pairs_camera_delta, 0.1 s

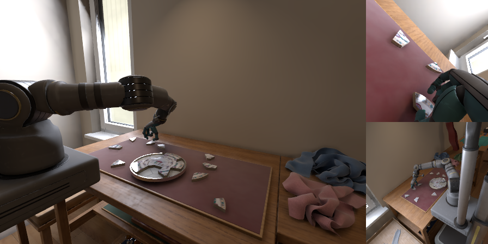R -163 93 859, 0 98 21, -82 -12 55, 20, tips 13 16 91, 14 62 92, 5 36 63. Base. Camera 1096, 1 -98 -22

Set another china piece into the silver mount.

position x=-1 y=+1 z=+17 rotation rx=+0.9 ry=-1.2 rz=+0.2 grip=+1 thumb thumb_x=+0 thumb_y=+0 thumb_z=+0 index index_x=+0 index_y=+0 index_z=+0 middle middle_x=+0 middle_y=+0 middle_z=+0
